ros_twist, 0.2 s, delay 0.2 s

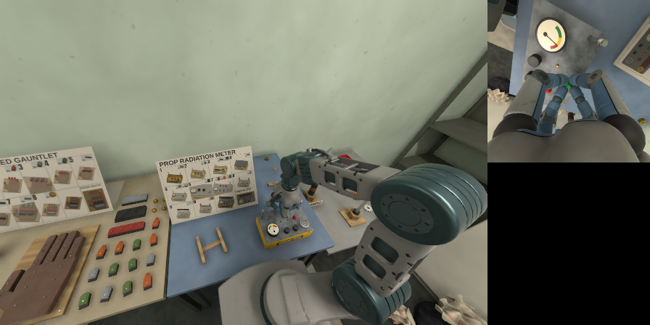R 338 -108 114, 1 0 -100, 94 -34 1, 10, tips 0 -14 157, 14 0 157, 0 15 157, -15 0 157. Base. Camera 20 142 724, 71 -19 -68, -25 -97 0

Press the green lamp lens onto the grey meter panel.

twist: {linear: {x: -0.032, y: 0.011, z: -0.008}, angular: {x: 0.00, y: 0.00, z: 0.00}}
gripper: {position: 0.000}
thumb: {thumb_x: 0.000, thumb_y: 0.000, thumb_z: 0.000}
index: {index_x: 0.000, index_y: 0.000, index_z: 0.000}
middle: {middle_x: 0.000, middle_y: 0.000, middle_z: 0.000}
ring: {ring_x: 0.000, ring_y: 0.000, ring_z: 0.000}
cmd_vel: {linear: {x: 0.000, y: 0.000}, angular: {z: 0.00}}
